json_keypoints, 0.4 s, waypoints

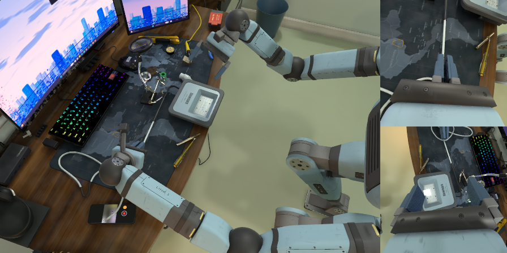R 690 -70 211, 37 72 -58, 91 -14 39, 94. L 817 217 64, 4 -79 -62, -100 -5 0, 5. Camera 504 556 873, 19 -50 -85, -94 -35 -1
{"right": {"points": [646.4, -156.7, 281.4, 638.6, -61.8, 188.8, 742.1, -77.8, 233.8]}, "left": {"points": [812.8, 310.8, 138.0, 804.9, 215.9, 64.0, 830.0, 217.1, 63.9]}}

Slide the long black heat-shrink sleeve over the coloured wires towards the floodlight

{"right": {"points": [624.5, -171.7, 292.2, 615.8, -76.7, 199.7, 719.6, -92.3, 244.3]}, "left": {"points": [826.6, 313.6, 104.4, 820.3, 218.4, 30.6, 844.7, 220.0, 30.5]}}
